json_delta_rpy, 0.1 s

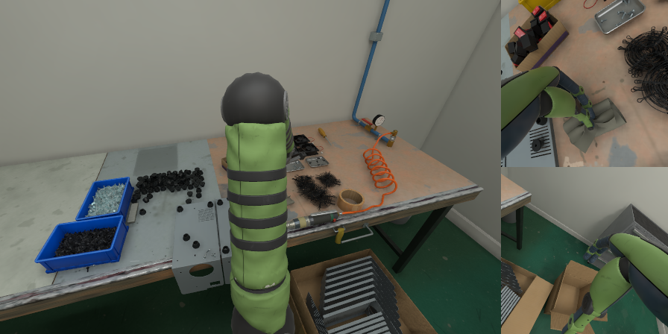R 561 42 1075, 0 0 -100, 100 0 0, 118, tips 15 -28 141, 23 110 144, 6 110 144. L 269 668 788, 3 -35 -94, 8 -93 35, 0, tips 14 -31 146, 23 -44 144, 6 -44 144. Camera -5 86 1413, 21 77 -60, 96 -27 0

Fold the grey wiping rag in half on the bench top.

{}
